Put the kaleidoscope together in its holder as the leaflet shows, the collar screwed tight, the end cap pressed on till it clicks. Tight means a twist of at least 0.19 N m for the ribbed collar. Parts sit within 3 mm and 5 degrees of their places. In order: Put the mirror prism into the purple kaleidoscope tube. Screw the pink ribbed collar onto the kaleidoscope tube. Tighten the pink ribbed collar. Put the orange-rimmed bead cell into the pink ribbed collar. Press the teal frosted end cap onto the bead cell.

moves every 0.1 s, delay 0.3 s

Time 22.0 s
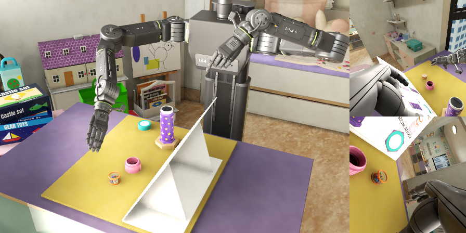C531 R433685515469593479521485403081t513490603i518589604m503590605r489590602l476588586e434621616 L532614533459587529557499582037t512495604i513426605m505463562r491466555l481467549e634603547

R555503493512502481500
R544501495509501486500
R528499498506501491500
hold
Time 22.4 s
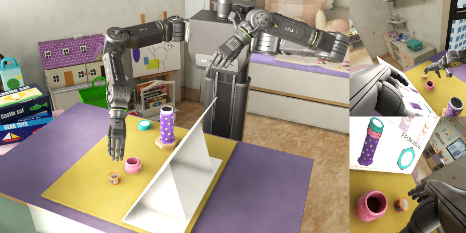C531 R452689512490599493515495401081t513490603i518589604m503590605r489590602l476588586e439621608 L532614533459587529557499582037t512495604i513426605m505463562r491466555l481467549e634603547

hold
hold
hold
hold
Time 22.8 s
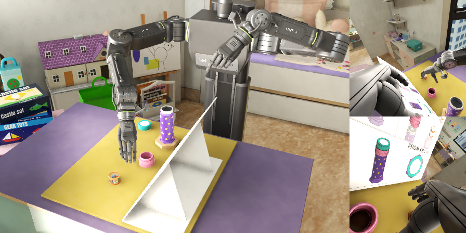C531 R462689511500600500514500401081t513490603i518589604m503590605r489590602l476588586e442621604 L532614533459587529557499582037t512495604i513426605m505463562r491466555l481467549e634603547

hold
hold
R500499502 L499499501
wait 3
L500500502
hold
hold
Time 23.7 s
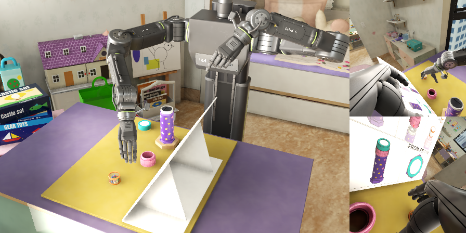C531 R462689512500600500514500401081t513490603i518589604m503590605r489590602l476588586e442621604 L532614533459587529557499582037t512495604i513426605m505463562r491466555l481467549e634603547

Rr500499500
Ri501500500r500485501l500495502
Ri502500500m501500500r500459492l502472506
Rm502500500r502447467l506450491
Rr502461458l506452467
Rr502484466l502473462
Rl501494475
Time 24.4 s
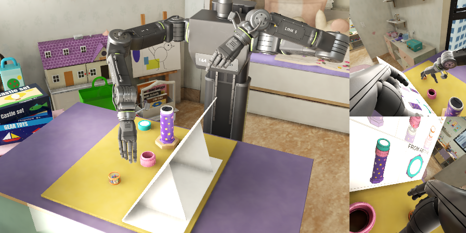C531 R462689512500600500514500401081t513490603i519589604m504590605r489561600l478571591e442621604 L532615533459587529557499582037t512495604i513426605m505463562r491466555l481467549e634603547

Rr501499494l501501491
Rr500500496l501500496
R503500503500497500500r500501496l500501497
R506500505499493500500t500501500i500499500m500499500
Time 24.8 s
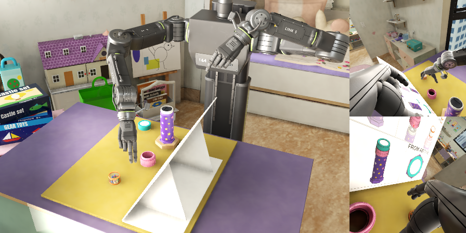C531 R462689512500600500514500401081t513489603i520589604m505590605r492533559l482532553e442621604 L532615533459587529557499582037t512495605i513426605m505463562r491466555l481467549e634603547

R510501508499488500500r500501499
R513502510500485500500
R515502512500483500500m500499500
R516503513500482500500t500501501i500499501m500499500
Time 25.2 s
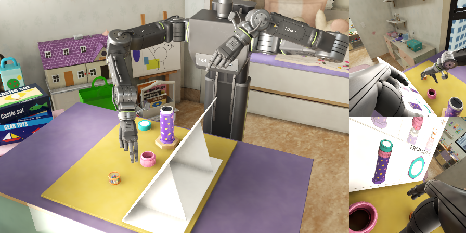C531 R463689512500600500519500402081t513490603i520588604m505589605r492534555l482533550e442622604 L532615533459587529557499582037t512495604i513426605m505463562r491466555l481467549e634603547

R517503513500481500500
R517504513500481500500m500499500
R517504512500482500500
R516505512500482500500t500502500i500499500m500498500e501508499
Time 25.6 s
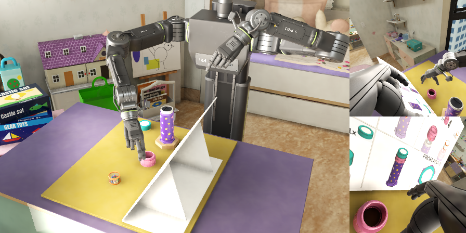C531 R467690515500600500535500406081t513490604i520588605m505588605r492534555l482533550e441624606 L532615533459587529557499582037t512495604i513426605m505463562r491466555l481467549e634603547

R514509510500485500500t500505501i500498500m500498500
R510515508500488500500t500501500i500499500
R506522506t500502501i500499500m500498500
R503525504t500506501i500496501m500496500r500500498l501500498
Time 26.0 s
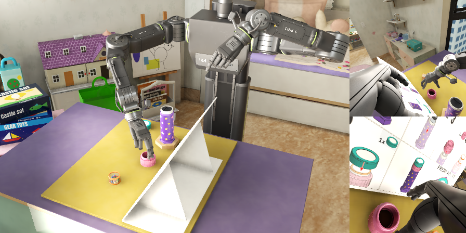C531 R472692519500600500553500415081t513492604i520586605m505587605r492534555l482533550e440627607 L532615533459587529557499582037t512495604i513426605m505463562r491466555l481467549e634603547

R501526502t500499500i500499500m500499500r499500500l501500500
R500524501t500498499r500500501
R501517501t500497499r500500501
R500509501
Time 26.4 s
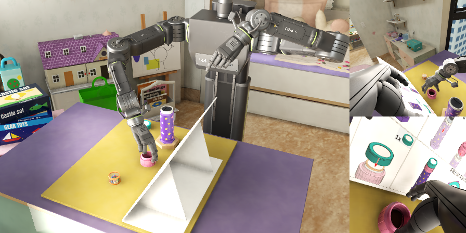C531 R474698521500600500560500420073t513498605i519583606m505583605r492534554l482533549e441631606 L532615533459587529557499582037t512495604i513426605m505463562r491466555l481467549e634603546

hold
R500500501t500502500i500497500m500498500
Rt500505500i500495500m500495500
Rt500505500i500495500m500495500
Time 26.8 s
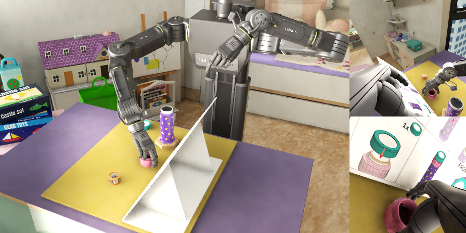C531 R474704520500600500560500420077t513495604i520584605m505584605r492534556l482533550e442635606 L532615533459587529557499582037t512495604i513426605m505463562r491466555l481467549e634603546

Rt500505500i500495500m500495500
Rt500505500i500495500m500495500
Rt500505500i500495500m500495500
Rt500505500i500495500m500495500
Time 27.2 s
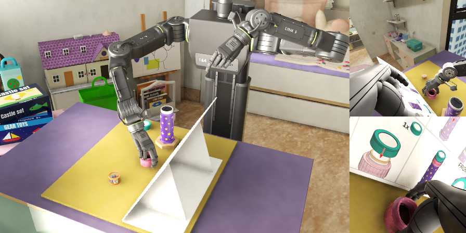C531 R474704520500600500560500420067t513500605i519579605m505580605r492534555l482533550e442635606 L532615533459587529557499582037t512495604i513426605m505463562r491466555l481467549e634603547

Rt500505500i500495500m500495500
Rt500505500i500495500m500495500
Rt499500500i501500500m500495500
Rm501500500
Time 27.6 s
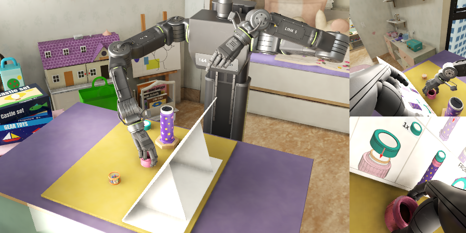C531 R474704520500600500560500420056t513505605i519573605m505574605r492534555l482533550e442635606 L532615533459587529557499582037t512495605i513426605m505463562r491466555l481467549e634603547

Rt500507500i500497500m500498500
Rt501514499i499494500m500496499r500500497l500500498
Rt502518499i499492500m500493499
Rt501516499i499492500
